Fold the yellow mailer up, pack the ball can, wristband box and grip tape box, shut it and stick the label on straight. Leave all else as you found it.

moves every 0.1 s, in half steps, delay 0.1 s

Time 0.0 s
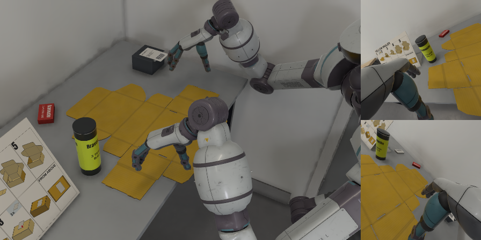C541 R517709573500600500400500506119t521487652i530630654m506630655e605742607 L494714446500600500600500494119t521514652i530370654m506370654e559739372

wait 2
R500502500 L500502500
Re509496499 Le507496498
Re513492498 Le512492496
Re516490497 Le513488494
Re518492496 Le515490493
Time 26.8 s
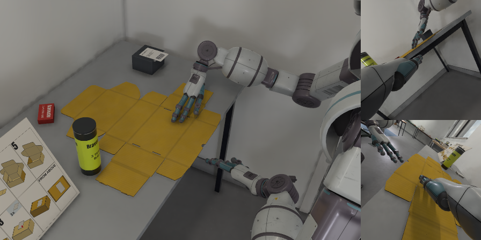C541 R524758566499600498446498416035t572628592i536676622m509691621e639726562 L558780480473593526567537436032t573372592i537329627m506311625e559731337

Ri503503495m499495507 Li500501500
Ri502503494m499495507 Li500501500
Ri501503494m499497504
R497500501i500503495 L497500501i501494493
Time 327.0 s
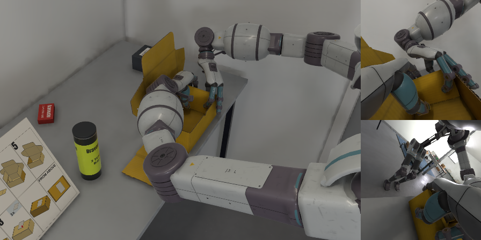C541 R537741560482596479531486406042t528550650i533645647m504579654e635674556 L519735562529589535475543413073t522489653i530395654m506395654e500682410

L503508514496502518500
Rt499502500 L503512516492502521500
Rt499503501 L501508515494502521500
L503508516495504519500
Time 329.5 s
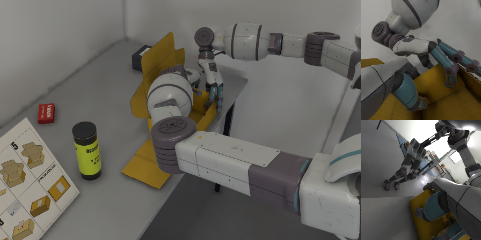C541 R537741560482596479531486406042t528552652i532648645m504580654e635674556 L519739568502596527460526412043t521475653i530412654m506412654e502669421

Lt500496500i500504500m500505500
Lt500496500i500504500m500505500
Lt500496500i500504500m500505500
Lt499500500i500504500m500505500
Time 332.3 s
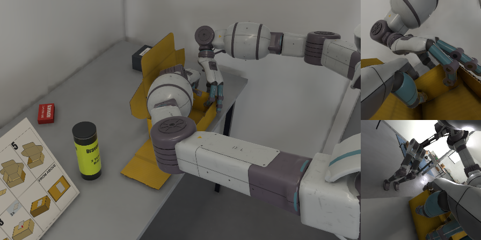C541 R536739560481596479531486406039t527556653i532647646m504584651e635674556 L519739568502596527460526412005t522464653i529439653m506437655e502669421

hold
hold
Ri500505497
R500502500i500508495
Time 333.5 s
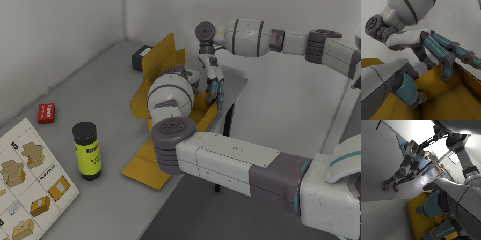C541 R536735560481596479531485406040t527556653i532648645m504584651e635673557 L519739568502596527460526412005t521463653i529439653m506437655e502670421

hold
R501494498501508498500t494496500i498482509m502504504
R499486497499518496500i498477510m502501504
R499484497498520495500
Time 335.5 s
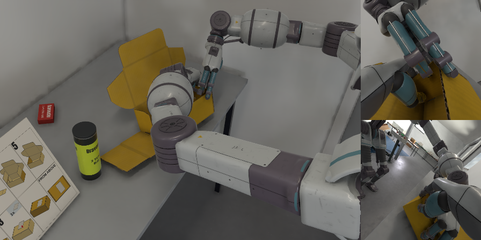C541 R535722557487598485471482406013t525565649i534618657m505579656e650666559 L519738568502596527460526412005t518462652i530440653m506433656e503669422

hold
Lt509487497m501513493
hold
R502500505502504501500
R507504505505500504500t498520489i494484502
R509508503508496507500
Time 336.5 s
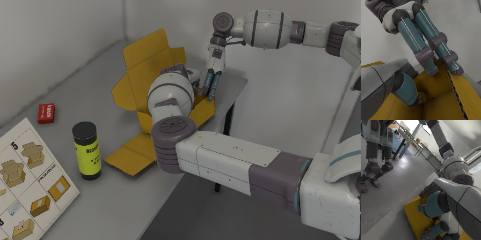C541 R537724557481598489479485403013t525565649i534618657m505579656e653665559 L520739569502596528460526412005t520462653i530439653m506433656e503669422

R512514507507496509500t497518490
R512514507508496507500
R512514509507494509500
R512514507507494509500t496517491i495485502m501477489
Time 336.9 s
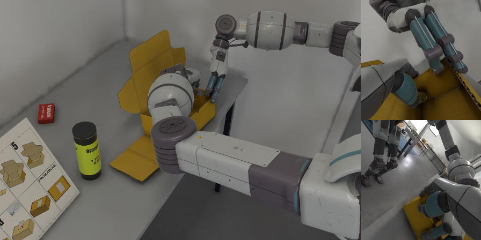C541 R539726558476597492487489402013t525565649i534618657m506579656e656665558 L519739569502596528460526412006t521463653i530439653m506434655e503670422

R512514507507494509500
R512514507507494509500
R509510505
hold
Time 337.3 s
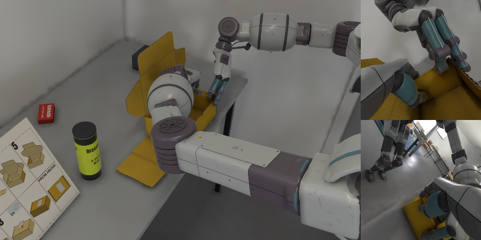C541 R541729559470595494494492400013t523565649i533617657m504579656e659665558 L519739569502596528460526412005t523463653i530438653m506436655e503670422

Rt497516491i495487501m503477488
hold
R500500500500500500500
hold
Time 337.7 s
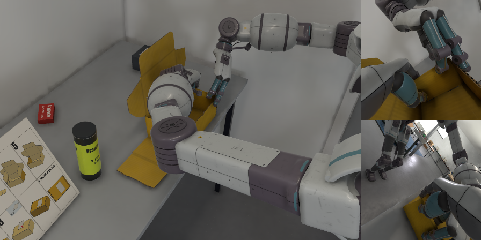C541 R541729559470595495495493400013t523564649i533617657m503579656e660665558 L519739568502596528460526412005t523463653i530438653m506436654e503670422

Rt497516492
hold
Rt497513494i497490502m504482492
Rt499506498i498496501m502491497
Rt500500499i500500499m499500500
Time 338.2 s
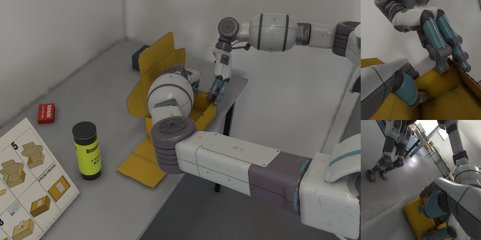C541 R541729558470595494496493400013t523564649i532617657m504579656e659665558 L519739568502596528460526412005t523463653i530439653m506436654e503670422

Rt500500499i500501500m499500500
Rt500500499m499500499
Rt500499500i499502500m500500499
Rt500498500i499503499m500501499 Lt504486496i499508496
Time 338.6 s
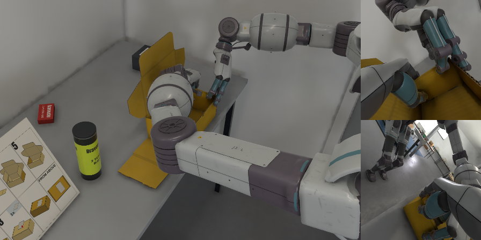C541 R541729559470595494495493400017t523562649i533617657m503581656e659665558 L519739568502596528460526412005t523463653i530439653m506436654e503670422

Rt499490501i498506498m501506498
Rt499479502i497510497m502513498
Rt499472503i496511497m503517498
Rt499471503i498507498m502515500
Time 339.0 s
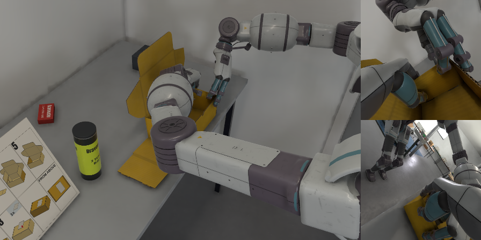C541 R541729559470595495495493400032t522553650i532624655m503587654e660665558 L519739568502596527460526412005t523463653i530439653m506437654e502669422

Rt500473501m501511500
Rt500475501m500509501
Rt500480500m500509500
Rt500484500m500510500
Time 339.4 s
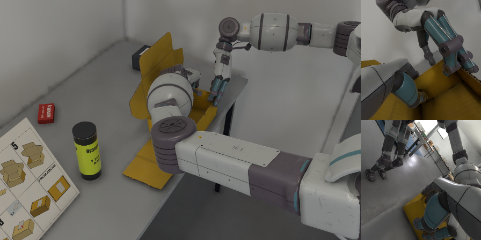C541 R541729559470595495494493400079t522518653i530630653m505604654e660665558 L519739568502596527460526412005t524463653i530439653m506437654e502669422

Rt500487500i500499500m501511500 Lt503486497i499508497
Rt500488500m501511500
Rt500490500m500509500
hold
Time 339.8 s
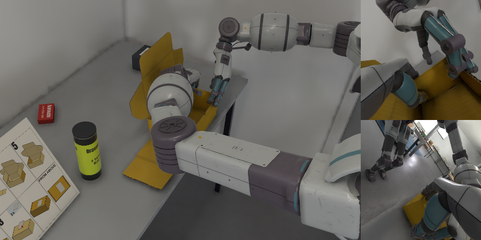C541 R541729559470595495494493400104t521499653i530629653m506618654e660665558 L519739568502596527460526412005t523463653i529439653m506437654e502669422

hold
Rm500501500
R500496500500502500500 Lt502486496m501508496
R501492503
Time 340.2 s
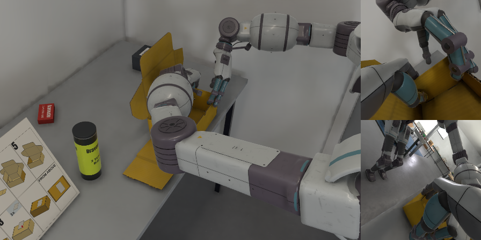C541 R541729559470595495494493400113t521493653i530630653m506623654e660665558 L519739568502596527460526412005t523463653i529439653m506437654e502669422

R501482503500502500500
R501470503
R499462502
R496462501
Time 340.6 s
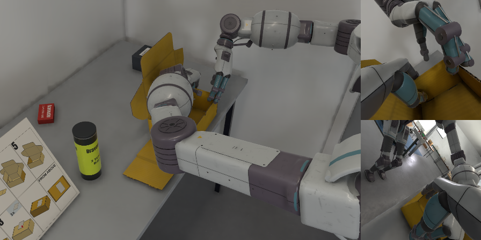C541 R542724559470595495493493401113t521493653i530630653m506623654e661663558 L519739568502596527460526412005t523463653i529439653m507437654e502669422

R496476501
hold
R500500500
Lt501486497
Rt500501500i500495501m500499500
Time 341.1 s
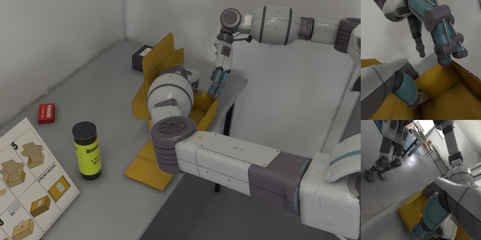C541 R541720559470595495493493401113t521493653i530630653m506623654e660662559 L519739568502596527460526412005t523463653i529439653m507437654e502669422

R496500499498504499500t500504500i500491501m500495500
R492498499497506497500t500505500i500491501
R490498498496508492500t500504500i500494500m500495500
R492498499496508492500t500504500i500494500m500495500
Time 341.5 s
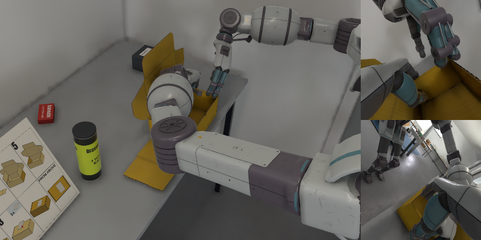C541 R540720559471596494490491401101t522497653i530620654m506619654e660662559 L519739568502596527460526412005t523463653i529438653m507437654e502669422

R491498501496508494500t500504500i500494500m500495500
R491498501496510494500t500504500i500494500m500495500
R492498499496510492500t500504500i500494500m500495500
R491498497498508493500t500504500i500494500m500495500
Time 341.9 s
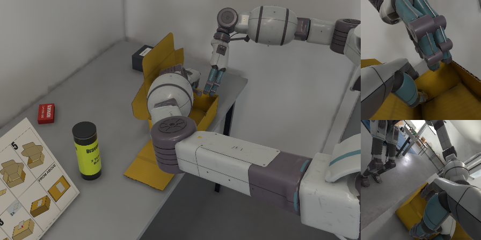C541 R538719559476597493483489402090t522502653i530613654m506613654e657663559 L519739568502596527460526412005t523463653i529438653m507437654e502669422

R490498498498508495500t500504500i500494500m500495500
R492500499496508494500t500504500i500494500m500495500
R493500502496508492500t500504500i500494500m500495500 Lt500486496i500509496m500507496
R491500501496508492500t500504500i500494500m500495500
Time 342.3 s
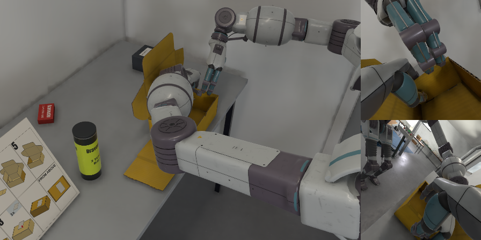C541 R537719559481598492476487404079t522507653i529605654m506606654e655664559 L519739568502596527460526412005t523463653i529438653m507437654e502669422

R492498499496510494500t500504500i500495500m500495500
R494498498496510494500t500504500i500495500m500495500
R496500499t500504500i500495500m500495500
Rt500504500i500495500m500495500
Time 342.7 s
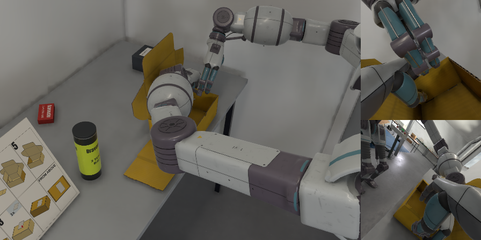C541 R535719559485598490469486406068t522511653i529599654m506600654e653664559 L519739568502596527460526412005t523463653i529439653m506437654e502669422

Rt500504500i500495500m500495500
Rt500504500i500495500m500495500
Rt500505500i500495500m500495500
Rt500505500i500496500m500495500
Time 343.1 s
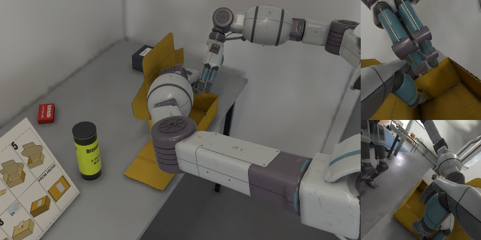C541 R535719559485598490469486406057t522516653i529592654m506594654e653664559 L519739568502596527460526412005t523463653i529439653m506437654e502669422

Rt500505500i500496500m500495500
Rt500505500i500496500m500495500
Rt500505500i500496500m500495500
Rt500505500i500496500m500495500
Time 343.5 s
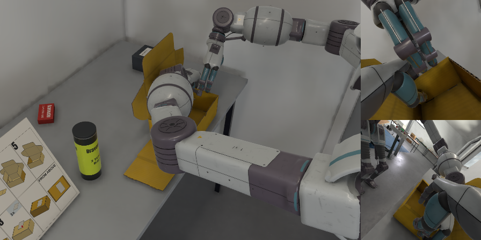C541 R535719559485598491469486406045t522522653i529587654m506588654e653664559 L519739568502596527460526412005t523463653i529439653m506437654e502669422

Rt500505500i501496500m500495500
Rt500505500i501496500m500495500
Rt500505500i500496500m500495500
Rt499505500i500496500m500495500
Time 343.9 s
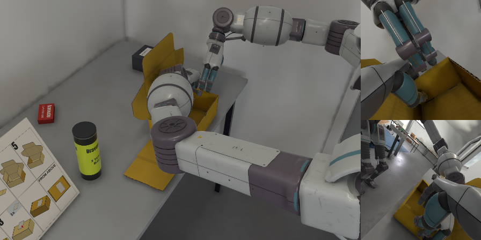C541 R535719559485598491469486406034t522528653i530582654m506581654e653664559 L519739568502596527460526412005t523463653i529439653m506437654e502669422

Rt499506500i500496500m500495500
Rt500506500i500496500m500495500
Rt500506500i500496500m500495500
Rt500506500i500495500m500495500 Lt499486496m500506497
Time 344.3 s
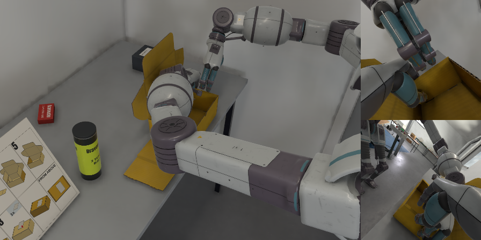C541 R535719559485598491469486406021t521535654i530577654m506575655e653664559 L519739568502596527460526412005t523463653i529439653m506437654e502669422

Rt500506500i500495500m500495500
R500508500t500506500i500495500m500495500
R499520502t500506500i500495500m500495500
R499530502t500506500i500495500m500495500
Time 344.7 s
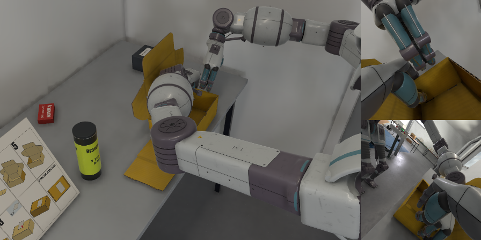C541 R535720559485598491469486406008t522542654i530571655m506569655e653664559 L519739568502596527460526412005t522463653i529439653m506437654e502669422

R499530502t500506500i500495500m500496500
R500526500t500506500i500495500
R500520500t500506500i500499500
R500518500t500506498i500495498m500498499
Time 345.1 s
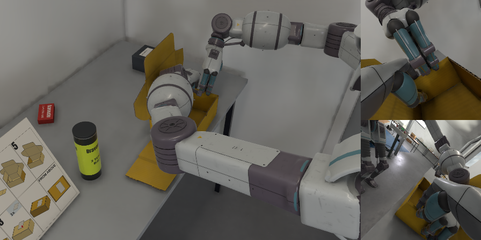C541 R535725559485598490469486406000t521547654i530568656m506565655e652666558 L519740568502596527460526412005t522463653i529438653m506437654e502669422

R502522501501500498500
R502524501
R502526501
R502526501
R502528501
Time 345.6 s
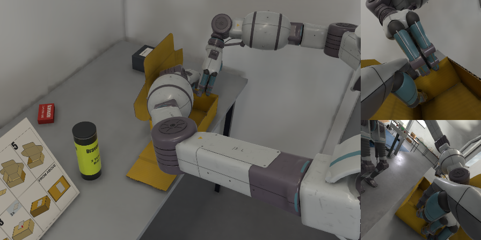C541 R535726559485598491469486406000t521548653i530569655m506565654e652667558 L519740568502596527460526412005t522463653i529438653m506437654e503670422

hold
hold
R502528501
hold
R502530501
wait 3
Lt499489497i500508497m500504498
Lt499491498i500506498m500503499
Lt499493498i500505498
Lt499494498i500504498
L499498502
Lt500495499m501503499
Li499503499m501502499
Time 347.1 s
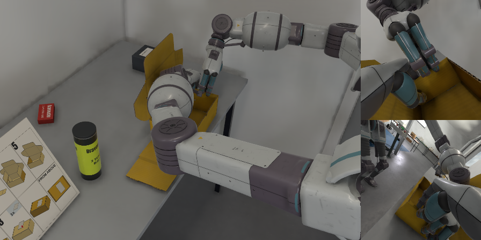C541 R535726559484598491469486406000t521548653i530569655m506565654e652667558 L519739568502596528460526412006t520464653i530438653m506437655e503670421

hold
Lt501495499
hold
R502534501
R502540501
R502544501
R502546501
R500546500 Lt502496500
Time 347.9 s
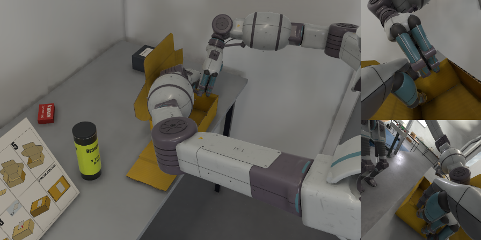C541 R535726559484598491469486406000t520548653i530570655m506565654e652667558 L519739568502596528460526412007t520464653i529437654m506437655e503670421

R500548500
hold
hold
R500548500
R500550500
hold
R500548500
hold
R500550500
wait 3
R500536500
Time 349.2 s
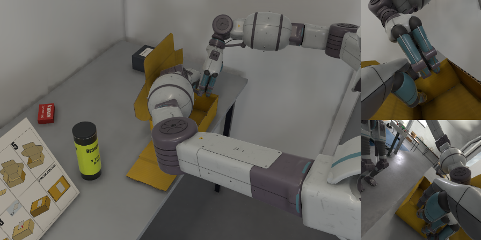C541 R535726559483598492469487406001t520547653i530570656m506566654e652667558 L519739568502596528460526412007t520464654i529437654m506436655e503670421

R499514502
R499480504t501511497
R504476501t502513496
R506482506t502514496i499492497m500495497
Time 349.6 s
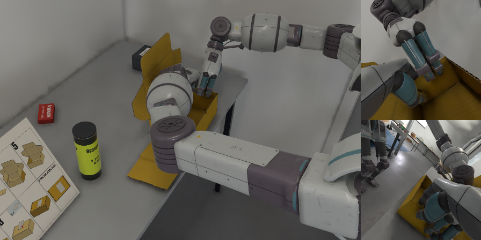C541 R535728559485598491469486406004t520544654i530569655m506567656e652668558 L519739568502596527460526412007t522464654i529438654m506437655e502669421

R508490513m500494497
Rt502515495i499491497
Rt502516495m501492496
Rt503517495
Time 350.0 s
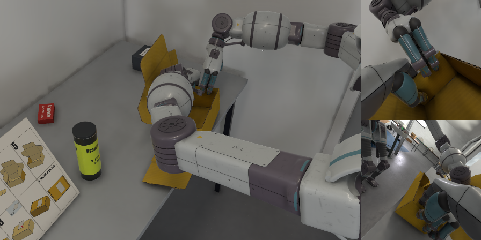C541 R536726561485598491469486406004t520544654i530568655m505569656e652667558 L519739568502596527460526412006t523464654i529437654m506438654e502669421

R503500499i500491497m501491496
Rt503519494
R503506499i500490496m501490495 L498508499
R501510496t503520493 L498510499
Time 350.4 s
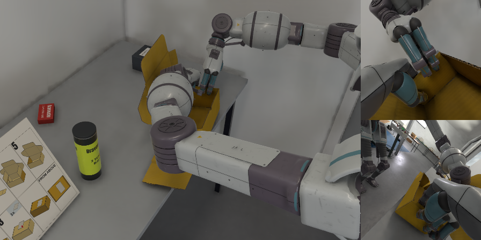C541 R536726561485598491469486406003t520544654i530568655m505568656e652667558 L519739568502596528460526412006t523464654i529437654m506438654e502669421

R500512494t503521493i499489496 L496510499
R499512491t503522492m501490495 L496510499
R498514493t503523492i499488496 L498512499
R498512493t504524491i499487495m500490495
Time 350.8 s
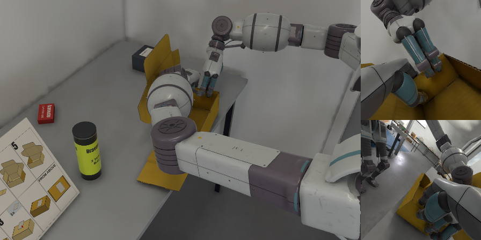C541 R536729559485598491469487406003t520545654i530568655m506568655e652667558 L519740568502596527460526412006t523464654i529437654m506438654e502670421

R498508495t503525491i499486494m500489495 L500508500
Ri499485494
Rt503526490
Rt503527490i500484494
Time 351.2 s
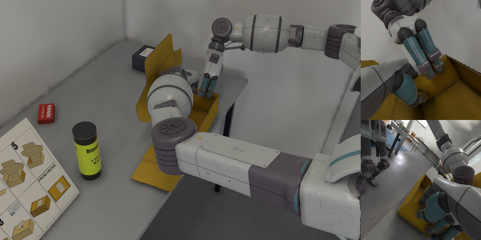C541 R536730559485598491469487406003t520545654i530569655m505567655e653668558 L519740568502596527460526412006t522464654i529438654m506437654e502670421

Rt502521493i500488495m501492496
Rt501507498i500496499m500497499
Rt500499500i499500500m500501500
Ri499501500 L499506502
Rt500499500m500501500
Ri500501500
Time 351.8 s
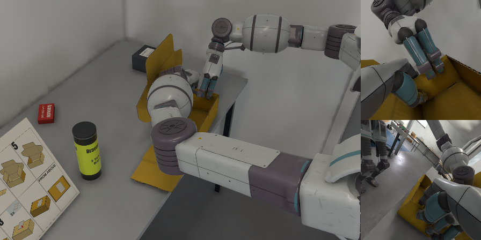C541 R536730559485598491469487406006t521542654i530570656m505569655e652668558 L518740568502596527460526412006t522464654i529438654m506437654e503670421

Rt500498500i500503500m500503500
Rt500495499i500506499m500508499
Rt500492498i500509499m500510499
Rt500493499i500509500m501510500
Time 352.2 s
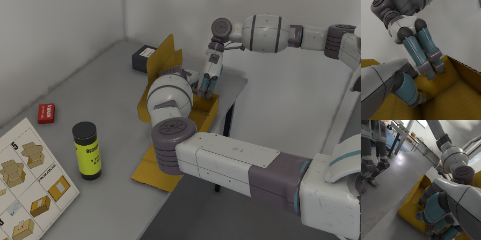C541 R536730559485598491469486406012t521540654i530572655m505572655e652668558 L518740568502596527460526412006t522464654i529438654m506437654e503670421

Rt501497500m501506500
Ri500502500
hold
Rt500501500
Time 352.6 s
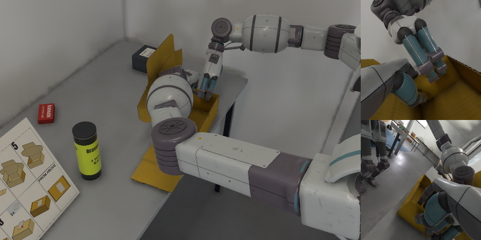C541 R536730559485598491469486406026t521534653i530581655m506581655e652668558 L518740568502596527460526412006t522464654i529438654m506437654e503670421

R499500502
R499492502
R499482502
R499476502
R499476502 Lt500495499m500501500
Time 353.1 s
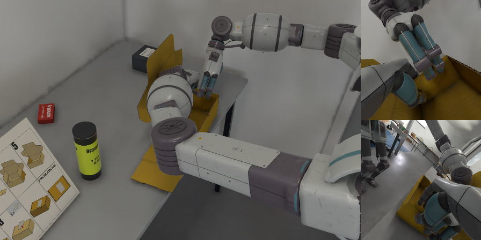C541 R536727559485598491469486406026t521535653i530581655m506581655e652667558 L518740568502596527460526412006t522464654i529438654m506437654e503670421

R499478504
R500480506
R498486512
R498492518
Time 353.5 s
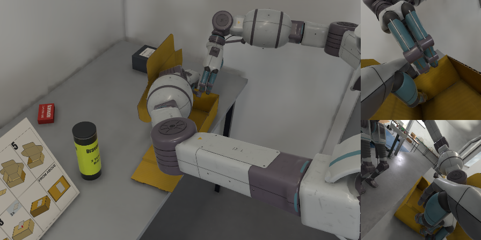C541 R536722560485598491469487406026t521535653i530581655m506581655e652666559 L518740568502596527460526412006t522464654i529438654m506437655e503670421

R497498514
Rm500499500
hold
hold
Rt500503500i500497500m500497500
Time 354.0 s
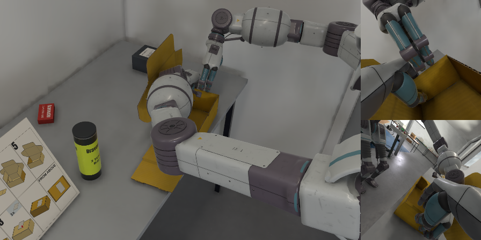C541 R535722562485598491469486406025t521535653i530581655m506581655e651666559 L518740568502596527460526412006t522464654i529438654m506437655e503670421

R498500499t500505500i500495500m500495500
Ri500495500m500495500
Rt500504500i500495500m500495500
Rt500504500i500495500m500495500
Rt500504500i500495500m500495500
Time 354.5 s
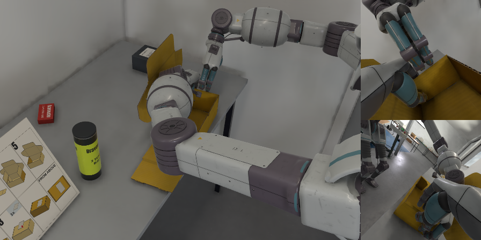C541 R535722562485598491469486406015t522540653i530575655m506575655e651666559 L518740568502596527460526412006t522464654i529438654m506437655e503670421

Rt500504500i500494500m500495500
Rt500504500i500494500m500495500
Rt500504500i500494500m500495500
R500504500t500505500m500495500
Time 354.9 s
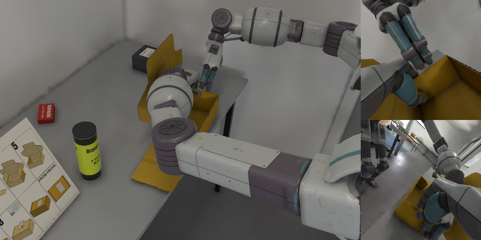C541 R535722562485598491469486406004t522544653i530569655m506569655e651666559 L518740568502596527460526412006t522464654i529438654m506437655e503670421

R500508500t500505500
R500514500t500505500
R500516500t500509497i500493497m500497498
R500514500t501516494i500488495m500495497
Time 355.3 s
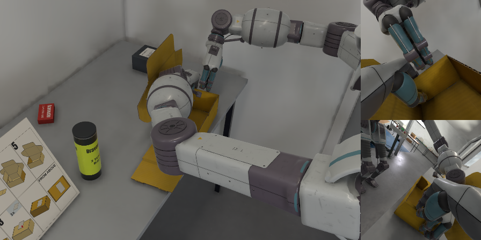C541 R535723562485598491469486406000t522549654i530566655m506564655e651666559 L518740568502596527460526412006t522464654i529438654m506437655e503670421

R499512502t502523490i499483493m500493496
R499514502t505536482i498474487m501489494
R501516503500500500500
R501520503
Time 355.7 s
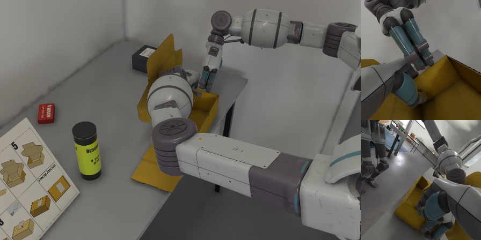C541 R535723561485598490469486406000t521554652i530565655m506561653e651667559 L518740568502596528460526412006t521464654i529437654m506437655e503670421

R501522503t505533483
hold
Rt505532483
hold
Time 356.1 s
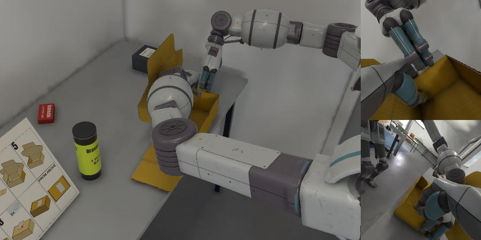C541 R534724561485598490469485406000t521555652i531564655m507560652e651667558 L519740568502596528460526412007t521464654i529437654m506437655e503671421

Rt505533483
hold
hold
R503522503
